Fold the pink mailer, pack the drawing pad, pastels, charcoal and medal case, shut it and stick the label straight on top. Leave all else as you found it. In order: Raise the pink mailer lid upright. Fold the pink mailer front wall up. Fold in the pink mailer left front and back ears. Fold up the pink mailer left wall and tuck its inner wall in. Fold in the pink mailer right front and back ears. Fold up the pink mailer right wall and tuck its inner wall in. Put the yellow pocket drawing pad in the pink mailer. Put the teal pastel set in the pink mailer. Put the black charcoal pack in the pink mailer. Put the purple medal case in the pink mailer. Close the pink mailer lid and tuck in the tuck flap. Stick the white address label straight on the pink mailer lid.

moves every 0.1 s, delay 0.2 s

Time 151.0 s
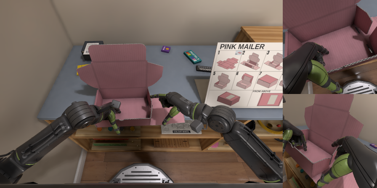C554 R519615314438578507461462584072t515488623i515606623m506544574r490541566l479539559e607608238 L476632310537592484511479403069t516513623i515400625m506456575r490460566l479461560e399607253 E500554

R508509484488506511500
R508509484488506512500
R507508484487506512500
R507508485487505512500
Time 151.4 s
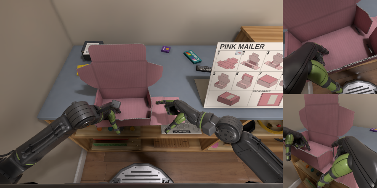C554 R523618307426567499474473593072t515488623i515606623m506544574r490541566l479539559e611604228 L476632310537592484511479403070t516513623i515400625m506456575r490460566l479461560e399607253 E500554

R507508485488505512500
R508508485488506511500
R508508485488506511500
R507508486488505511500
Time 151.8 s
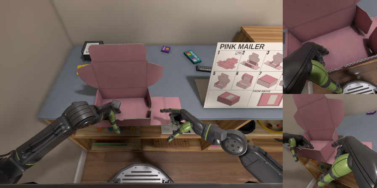C554 R526621299414551494486488598072t515488623i515606623m506544574r490541566l479539559e614599218 L476632310537592484511479403070t516513623i515400625m506456575r490460566l479461560e399607253 E500554

R504509489488505511500
R500511492488505511500 Li498510502
R498512494488505511500
R499512494489505510500
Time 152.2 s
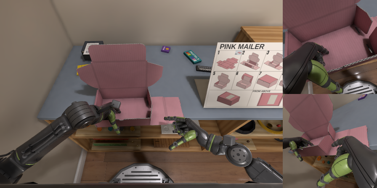C554 R528624293406535494496505600072t515488623i515606623m506544574r490541566l479539559e615594211 L476632310537592484511479403070t516513623i515399625m506456575r490460566l479461560e399607254 E500554

R499512494489505510500
R499512494489505510500
R499512494489505510500
R499512495489505511500
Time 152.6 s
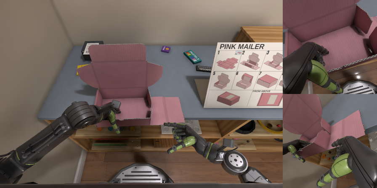C554 R527629290402518497501522598072t515488623i515606623m506544574r490541566l479539559e610597204 L476632310537592484511479403070t516513623i515399625m506456575r490460566l479461560e399607254 E500554

R497514500490505510500
R495515505491505508500
R494516507491505508500
R494515507491505508500
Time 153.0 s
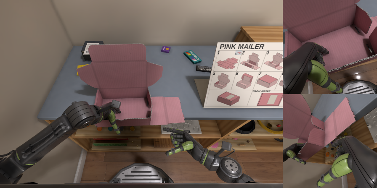C554 R527634289400503503504537593072t515488623i515606623m506544574r490541566l479539559e602601199 L476632310537592484511479403070t516513623i515399625m506456575r490460566l479461560e399608254 E500554

R496509505
R499502502498501501500
R500500501
R500500501
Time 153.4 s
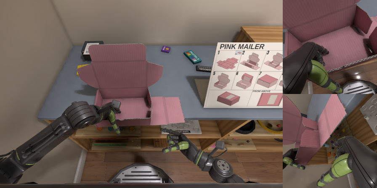C554 R525639291401494509505546588072t515488623i515606623m506544574r490541566l479539559e597605200 L476632310537592484511479403070t516513623i515399625m506456575r490460566l479461560e399607254 E500554

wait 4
Li498509501
hold
hold
hold
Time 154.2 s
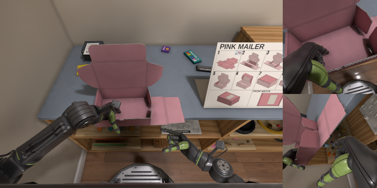C554 R525639292401495509506547588072t515488623i515606623m506544574r490541566l479539559e598605200 L476632310537592484511479403070t516513623i515399625m506456575r490460566l479461560e399607254 E500554

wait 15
Li498510502
hold
hold
hold
hold
hold
R500499513
R500498523
R502492518500499500500
R505486507500497500500
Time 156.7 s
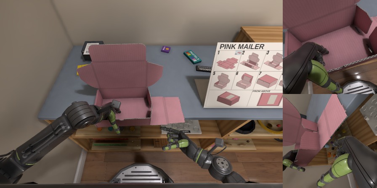C554 R525638295401494509506547588072t515488623i515606623m506544574r490541566l479539559e598606202 L476632310537592484511479403070t516513623i515399625m506456575r490460566l479461560e399608254 E500554

R506483504500494498500
R504482505500491497500
R501479507500488496500
R499477508500487495500
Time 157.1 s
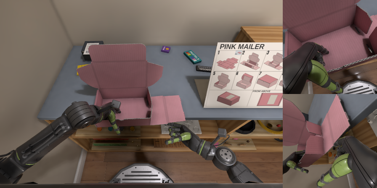C554 R527632298400496502500547588072t515488623i514606623m506544574r490541566l479539559e605604208 L476632310537592484511479403070t516513623i515399625m506456575r490460566l479461560e399608254 E500554

R495477507501487495500i502499500
R491480505501488496500
R487483503501492497500i504499501
R484486502501496498500
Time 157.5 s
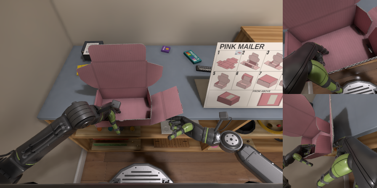C554 R526624300401503483487547587072t515488623i513606623m506544574r490541566l479539559e615598222 L476632310537592484511479403070t516513623i515399625m506456575r490460566l479461560e399607254 E500554

R482489501i504498501
R481492501i504497501e498503512 Lt499499500
R487496501i503496501e498503508
Ri502495502
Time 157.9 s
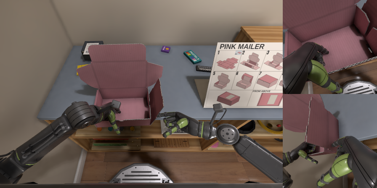C554 R519618300403506478483547587072t515488623i516606623m506544574r490541566l479539559e618597230 L476632310537592484511479403070t515513623i515399625m506456575r490460566l479461560e399607253 E500554

Ri501494502
R501500500i500493502 Lt500501500
R511505500500499500500i499493502
R521512501500500501500i499494501
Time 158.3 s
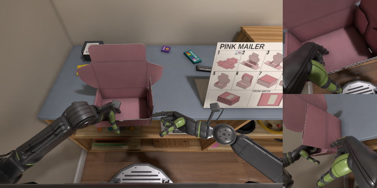C554 R517618300403506478483547587070t515488623i518601625m506544574r490541566l479539559e617597232 L476632310537592484511479403069t515512623i515399625m506456575r490460566l479461560e399607253 E500554

R522517501500505503500i499496501
R518519500500509504500
R523511504504506499500i499499500 Lt501498501
R531501509508500492500i499507499
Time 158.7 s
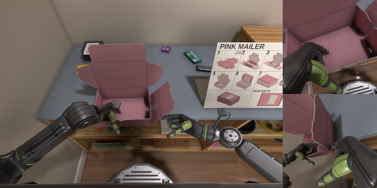C554 R525623300402503483486546588066t515488623i516595626m506544574r490541566l479539559e618596226 L476632310537592484511479403071t515513623i515399625m506456575r490460566l479461560e399607253 E500554

R535496512510496490500i499510498
R534496514510495490500i500509498
R523497519509496491500 Lt500498501
R513500526508497493500i500502499
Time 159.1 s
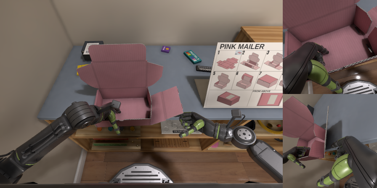C554 R539624304402515484490536593071t515488623i515603625m506544574r490541566l479539559e619594221 L476632310537592484511479403071t515513623i515399625m506456575r490460566l479461560e399607254 E500554

R509502529507498493500 Lt500498501
R507502528506498494500
R501501525503500500500
R494501521500502506500 Li499510502
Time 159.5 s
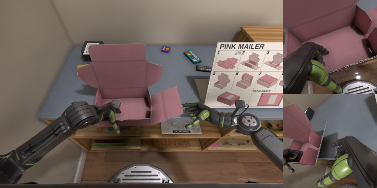C554 R546625314406528482489525596072t515488623i515605624m506544574r490541566l479539559e619594228 L476632310537592484511479403070t515512623i515399625m506456575r490460566l479461560e399607253 E500554

R491501519499502509500
R491501518499502509500
R494501512499502505500
Lt499500500
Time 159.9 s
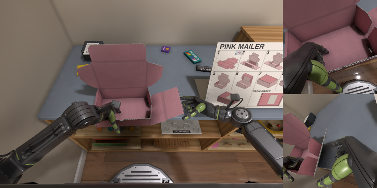C554 R544625323403519484488524596072t515488623i515606623m506544574r490541566l479539559e614601235 L476632310537592484511479403068t516511623i515399625m506456575r490460566l479461560e399607253 E500554

hold
R500500500500500500500 Lt499500500
hold
hold
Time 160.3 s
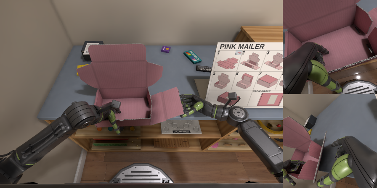C554 R543625325403517485489524596072t515488623i515606623m506544574r490541566l479539559e612604236 L476632310537592484512479403069t515512623i515399625m506456575r490460566l479461560e399607253 E500554

hold
hold
hold
hold
hold
Lt501500500
Li498510502
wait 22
Li499509502
hold
hold
hold
Li499508501
hold
hold
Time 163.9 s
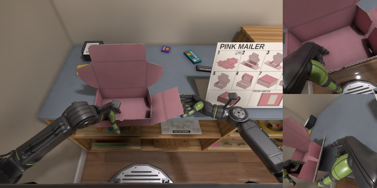C554 R543625325403516485489524596072t515488623i515606623m506544574r490541566l479539559e612604236 L476632310537592484512479403069t516512623i515400625m506456575r490460566l479461560e399607253 E500554

hold
Li498508502
Lt499500500i498509502
hold
hold
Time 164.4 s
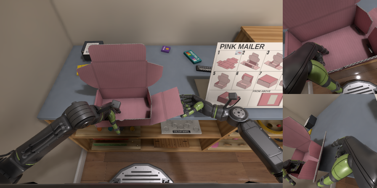C554 R543625325403516485489524596072t515488623i515606623m506544574r490541566l479539559e612604236 L476632310537592484512479403069t516512623i515400625m506456575r490460566l479461560e399607253 E500554

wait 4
Lt500499500
hold
hold
Lt500501500
Li498508501
hold
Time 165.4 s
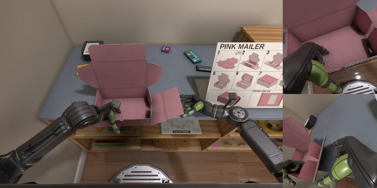C554 R543625325403516485489524596072t515488623i515606623m506544574r490541566l479539559e611604236 L476632310537592484511479403069t515512623i515400625m506456575r490460566l479461560e399607253 E500554

hold
hold
Li498509502
Re490509497 Li499510502
Re480517494 Lt501499500
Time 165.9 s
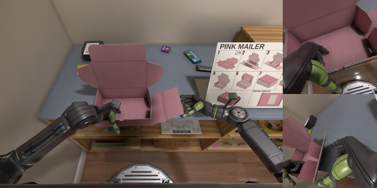C554 R543625325403516485489524596072t515488623i515606623m506544574r490541566l479539559e611604236 L476632310537592484511479403070t515513623i515399625m506456575r490460566l479461560e399607253 E500554

Re476520494
Re475520496
Re474518497
Lt499501500
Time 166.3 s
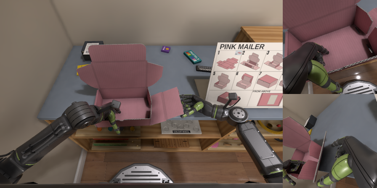C554 R543625325403516485489524596072t515488623i515606623m506544574r490541566l479539559e605610234 L476632310537592484512479403069t516512623i516400625m506456575r490460566l479461560e399607253 E500554

Re493504500
hold
hold
Li498509502
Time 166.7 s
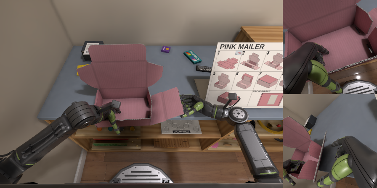C554 R543625325403516485489524596072t515488623i515606623m506544574r490541566l479539559e597615233 L476633310537592484512479403070t515513623i516400625m506456575r490460566l479461560e399607253 E500554

Lt501499501
hold
Lt501498501
hold
Li498509501
R500500501 Li498508501
Lt500499500
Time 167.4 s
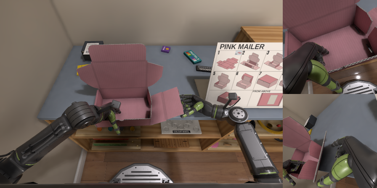C554 R543625325403516485489524596072t515488623i515606623m506544574r490541566l479539559e597615233 L476633310537591484511479403070t515512623i515399625m506456575r490460566l479461560e399607253 E500554

R496499505498500500500
R489497514495500500500 Lt499500500i498509502
R484496522492500500500 Lt499501500
R482496524491500499500 Li498510502
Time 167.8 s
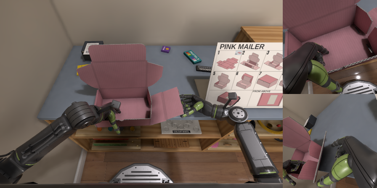C554 R542625326403516485489525596072t515488623i515606623m506544574r490541566l479539559e597615234 L476633310537592484511479403068t516511623i515399625m506456575r490460566l479461560e399607253 E500554

R481494526489501499500
R480490530485501499500
R477489528484501499500
R474491519486501499500
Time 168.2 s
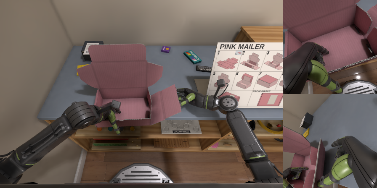C554 R535623335403514483489538592072t515488623i515606623m506544574r490541566l479539559e596614246 L476633310537592484511479403070t515512623i515399625m506456575r490460566l479461560e399607253 E500554

R471495509490501499500
R470499502497500499500
R471502499501500500500
R475504499502500500500
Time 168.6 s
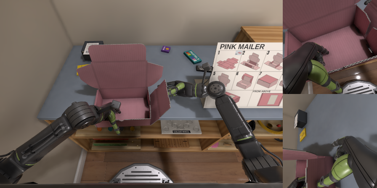C554 R524620343403512481490556582072t515488623i515606623m506544574r490541566l479539559e593613260 L476632310537592484511479403069t515513623i515400625m506456575r490460566l479461560e399607253 E500554

R476504498502500500500 Lt500499500
R477502498 Lt501499500
R480501494
R487500489 Lt500501500
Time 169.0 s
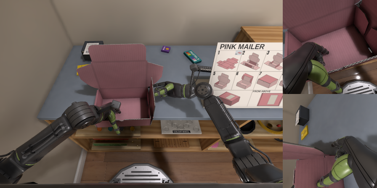C554 R512621343403512481490554583073t516487623i515606623m506544574r490541566l479539559e587615261 L476633310537592484511479403069t515512623i515400625m506456575r490460566l479461560e399607253 E500554

R491500486501500500500
R493502487503500499500t498501499
R495504490506500499500t497502499
R497506494510500500500t495503500
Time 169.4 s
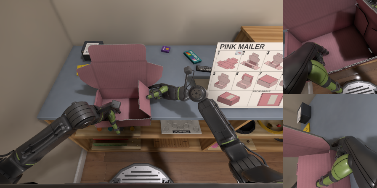C554 R507621339403512481490554584073t518487623i515606623m506544574r490541566l479539559e585617258 L476632310537592484511479403070t515513623i515400625m506456575r490460566l479461560e399607253 E500554

R499507496513500500500t495504501
R499508497513500500500t492504501 Lt500498501
R500508499512500500500t489504500
R501509500511500500500t486503500
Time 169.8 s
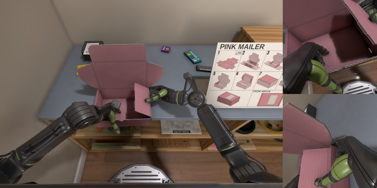C554 R506622337403514482489542590071t522489622i515606623m506544574r490541566l479539559e585618254 L476633310537592484511479403070t515513623i515400625m506456575r490460566l479461560e399608253 E500554

R501508500508500500500t485502500m500500501 Li499509501
R500506500t484502499
Rt484502499 Li499509502
Rt483502499
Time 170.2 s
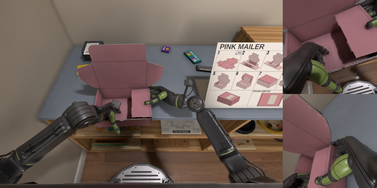C554 R506624337402515485490529595068t522492623i515606623m506543574r490541566l479539559e584620251 L476633310537592484511479403069t515512623i515399625m506456575r490460566l479461560e399608254 E500554

Rt483503499 Lt499500500
Rt482503499
Rt481503498
Rt481503498m500501501
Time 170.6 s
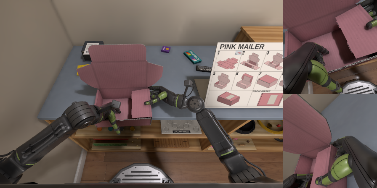C554 R506624337402515485490529595068t520491623i515606623m506543574r490541566l479539559e584620251 L476633310537592484511479403069t515512623i516399625m506456575r490460566l479461560e399608254 E500554

Rt480503498
Li498509502
Rt480503498
hold
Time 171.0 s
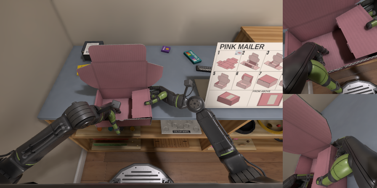C554 R506624337402515486491529595068t519492623i515606623m506543574r490541566l479539559e584620251 L476633310537592484511479403069t515512623i516399625m506456575r490460566l479461560e399608254 E500554

Li498509501
Li498508501
L500504498t500501500i497507501
Rt481503498 L501496499494500500500
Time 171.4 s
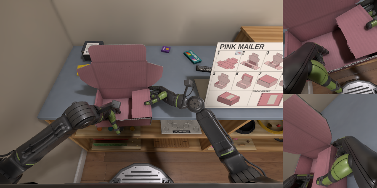C554 R506624337402515486491529595068t518492623i515606623m506544574r490541566l479539559e584620251 L476633310537591484511479403069t515512623i516399625m506456575r490460566l479461560e399608254 E500554

L502481501i498508502
Rt482504499 L502464502497499499500i500502500
Rt483504499m499500501 L504466504498496498500i501492498
L508479507498491495500i502489497
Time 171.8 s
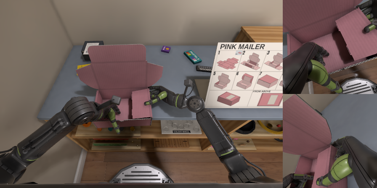C554 R506623337402515485490529595069t518491623i515606623m506544575r490541566l479539559e584619251 L477627309537591481512475404067t515513623i513406626m506456575r490460566l479461560e401607256 E500554

Rt484504499 L511488509498487493500
L511490509498486493500i501496499
Rt485504499 L510489509498487494500
L510490509498487494500
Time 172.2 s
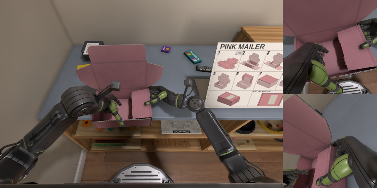C554 R506623337402515485490529595070t518490623i515606623m505544575r490541566l479539559e584619251 L480618312547587485524471407072t515513623i515395624m506456575r490460566l479461560e406608263 E500554

Rt486504499m501500499 L510490510498487493500
L510489510498487493500
R501506499502499499500t488504499 L507492507499491496500
Rt491503500 L503497503500496498500
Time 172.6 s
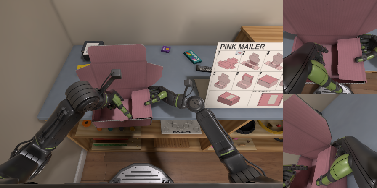C554 R505624337402515485490529595070t518490623i515606623m506544575r490541566l479539559e584619251 L485613317558581493538465415072t515513623i515394623m506456575r490460566l479461560e414612266 E500554

hold
Rt491504500 L500500500
Rt492504500
Rt493503500
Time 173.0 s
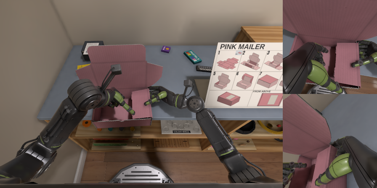C554 R505624337402516485490529595071t521489623i515606623m506544574r490541566l479539559e584619251 L487611318561579496543463417072t515513623i515394623m506456575r490460566l479461560e418613267 E500554

hold
L499501500
hold
hold
hold
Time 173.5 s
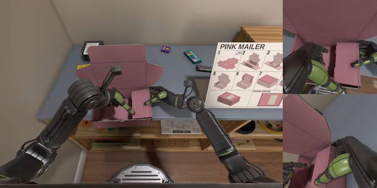C554 R505624337403516485490528595071t522489623i515606623m506544574r490541566l479539559e584619251 L487612318561579496543463417072t515513623i515394623m506456575r490460566l479461560e417613267 E500554

hold
hold
Rm499500500
hold
hold
hold
hold
hold
Rm501499499
hold
hold
hold
Rm500500501
hold
Rm500501501
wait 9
Rm499500499
hold
hold
hold
hold
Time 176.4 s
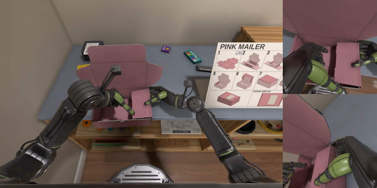C554 R505624337402516485490528595071t522489623i515606623m505544574r490541566l479539559e584619251 L486612318561579496543463417072t515513623i515394623m506456575r490460566l479461560e417613267 E500554

hold
Rm500500501 L504499505505506501500t500496501i500504501e493496502
Rm501500501 L508499509510512501500t500492502i500507502
L508500510512514501500t500491503i500510503m500500499
L509500510513514501500t500494501i500507501
L509500510513513501500t500496500
